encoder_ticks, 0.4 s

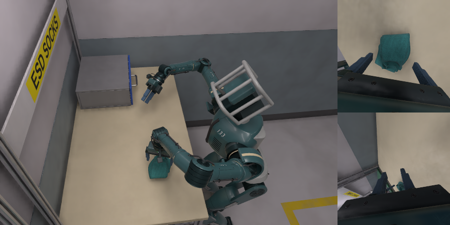R joints 94 85 -79 116 -69 50 -107, 475 -278 988, 58 58 -58, -41 -41 -82, 37. L joints 127 24 -120 106 121 -69 142, 410 76 897, 0 -1 -100, 96 -28 0, 110. Torso joints 255. Base. Camera 459 807 1993, -8 -70 -71, -100 8 3
3117,3012,1149,3365,1266,2618,830,37,3496,2316,679,3259,3422,1259,3660,110,255,0,0,2048

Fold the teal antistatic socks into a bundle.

3117,3012,1149,3365,1266,2618,830,37,3468,2308,670,3260,3395,1279,3643,110,255,0,0,2048
